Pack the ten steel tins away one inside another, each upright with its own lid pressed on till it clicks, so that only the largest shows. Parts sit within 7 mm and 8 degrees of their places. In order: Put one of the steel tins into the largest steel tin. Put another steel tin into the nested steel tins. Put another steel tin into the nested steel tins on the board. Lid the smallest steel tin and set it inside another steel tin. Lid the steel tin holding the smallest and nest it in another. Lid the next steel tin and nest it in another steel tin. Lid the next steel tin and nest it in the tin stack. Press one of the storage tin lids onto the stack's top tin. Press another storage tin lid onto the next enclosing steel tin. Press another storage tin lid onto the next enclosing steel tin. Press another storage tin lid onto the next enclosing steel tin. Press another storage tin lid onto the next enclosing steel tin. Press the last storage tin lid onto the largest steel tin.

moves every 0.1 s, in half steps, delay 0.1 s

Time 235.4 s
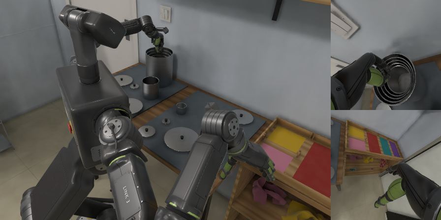C537 R557638361500600500598500518096t515488623i521606624m504606625r487607622l472604602e497626300 L495648600503600508459508409000t516460622i523446624m506446624r490460565l479461559e411616552

L492460464495496503500t499505502i501496501m500495502
L491468450494492502500
L488478445492490503500t500504502
L484494440491488504500
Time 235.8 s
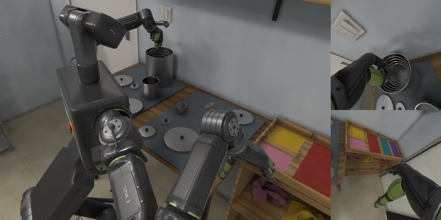C537 R557637361500600500598500518096t515488623i521606624m504606625r487607622l472604602e497626300 L493641591501600504463504407004t515462624i524443625m506443625r490460566l478461560e411614552

L479508429490484503500
L475518420490480503500
L474526418488480504500
L477534423488482504500
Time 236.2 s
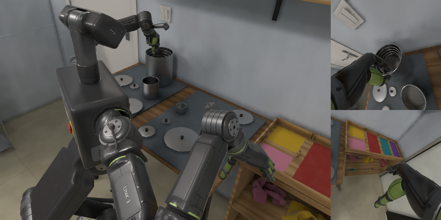C537 R557637361500600500598500518096t515488623i521606624m504606625r487607622l472604602e497626300 L489643576499600497474497403005t515464624i524443625m506443625r490460566l478461560e409615551

L481544435490482503500
L485554447490484503500
L488564452488486501500
L489568454490488500500
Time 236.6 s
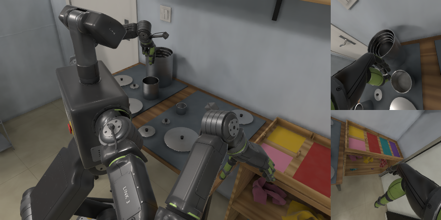C537 R557638361500600500598500518096t515488623i521606624m504606625r487607622l472604602e497626300 L485653562499599489487489401005t515464624i524443625m506443625r490460566l478461560e407617551

L491564463494492502500
L494556475498496501500
L499546488e500502497
L500536497
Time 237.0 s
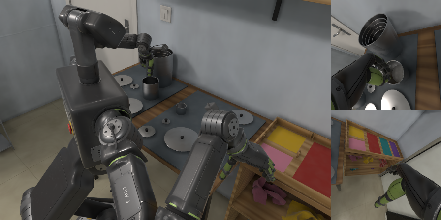C537 R557637361500600500598500518096t515488623i521606624m504606625r487607622l472604602e497626300 L484667555499599486492486401006t515464624i524443625m506443625r490460566l478461560e407619551

L501518502
hold
L500500500
hold
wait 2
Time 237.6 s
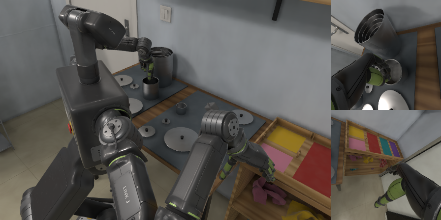C537 R557638361500600500598500518096t515488623i521606624m504606625r487607622l472604602e497626300 L484670555499599486492486401006t515464624i524443625m506443625r490460566l478461560e407619551

hold
L502500499
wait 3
L500512503497500500500
L500526503
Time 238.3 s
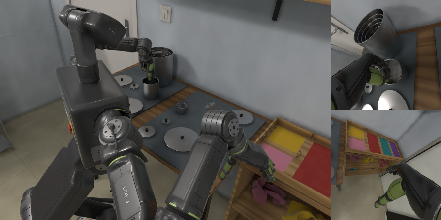C537 R557638361500600500598500518096t515488623i521606624m504606625r487607622l472604602e497626300 L484671554499599486492486401006t515464624i524443625m506443625r490460566l478461560e407620551

L500538503498500501500
L500540503
L501538502
L503530500
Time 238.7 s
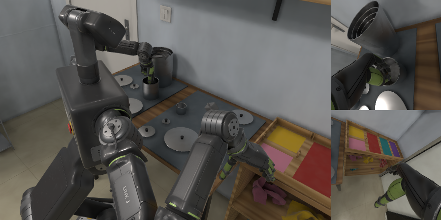C537 R557637361500600500598500518096t515488623i521606624m504606625r487607622l472604602e497626300 L484678555499599484492484402006t515464624i524443625m506443625r490460566l478461560e407621551

L503516500
hold
hold
hold
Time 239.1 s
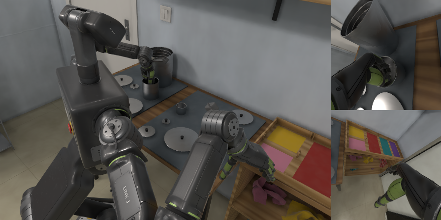C537 R557638361500600500598500518096t515488623i521606624m504606625r487607622l472604602e497626300 L485682555499599484492484402006t515464624i524443625m506443625r490460566l478461560e408622551

L500500500t500512500i500488500m500488500
L500504500t500524500i500480501m500476500
Lt500523500i499482501m500478500
Lt500523500i500485500m500478500
Lt501529501m500474501
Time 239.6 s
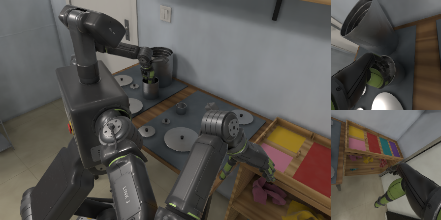C537 R557638361500600500598500518096t515488623i521606624m504606625r487607622l472604602e497626300 L485682555499599485492485402021t515467623i524426626m506436624r490460566l478461560e408622551

Lt501534501m500470500
Lt502540500m500470500
Lt503545499m500467499
L501498502t500550498m500461498
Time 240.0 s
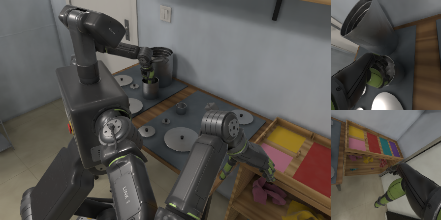C537 R557638361500600500598500518096t515488623i521606624m504606625r487607622l472604602e497626300 L485682555499599485492485402022t514464622i524418625m506436623r490460566l478461560e408622551

L501494502t501551498m499459498
L502486499t506549498m499458498
L499476498t507548498
L499464498t507546498
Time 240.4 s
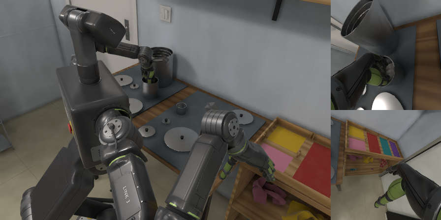C537 R557638361500600500598500518096t515488623i521606624m504606625r487607622l472604602e497626300 L485681555499599484492484402022t513464623i524418625m506436624r490460566l478461560e408622551

L499454498t506545499
L500442500t507544499
L501432502t507543499
L501422502
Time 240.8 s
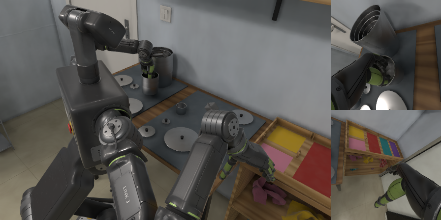C537 R557637361500600500598500518096t515488623i521606624m504606625r487607622l472604602e497626300 L485670555499599485492485402022t516464623i524418625m506436624r490460566l478461560e407620551

L500412500t506541499
L500402500t505539499e510472500
L498396501t505538499
L500394507500504500500t504536500m499461498
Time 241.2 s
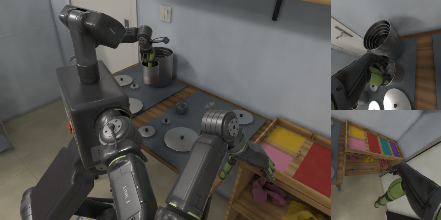C537 R557638361500600500598500518096t515488623i521606624m504606625r487607622l472604602e497626300 L485654555499599484492484402020t517462621i524418625m506436624r490460566l478461560e409616551

L504400517500508500500t504537501
L505410531500510500500t503538502m499461497
L505420541500512500500m498462497
L503432542500512500500
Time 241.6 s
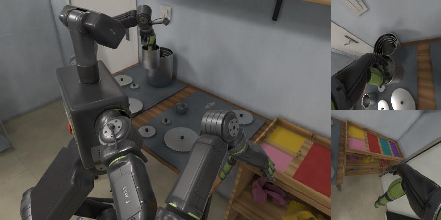C537 R557638361500600500598500518096t515488623i521606624m504606625r487607622l472604602e497626300 L485631560498599484486484402017t518457618i524418625m506432624r490460566l478461560e414610551

L505444538500512500500
L508454539503512500500t502540504
L510460542503512500500
L515470556502514499500e513484498
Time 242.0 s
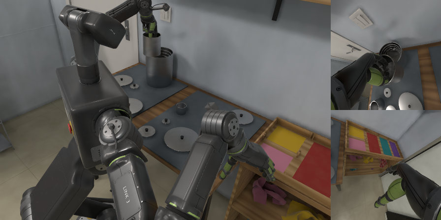C537 R557637361500600500598500518096t515488623i521606624m504606625r487607622l472604602e497626300 L486621567497599484478484404016t517456617i524418625m506432625r490460566l478461560e417607551

L520478567500514500500e518484497
L519488572500514500500
L519494568502512499500
L514506558502510499500
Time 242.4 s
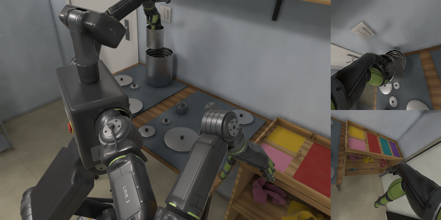C537 R557637361500600500598500518096t515488623i521606624m504606625r487607622l472604602e497626300 L490616581495599484468484407016t517455617i524418625m506431625r490460566l478461560e421604551

L512516548502510499500
L510530545502508499500t502542505
L511538544502508499500
L507540534
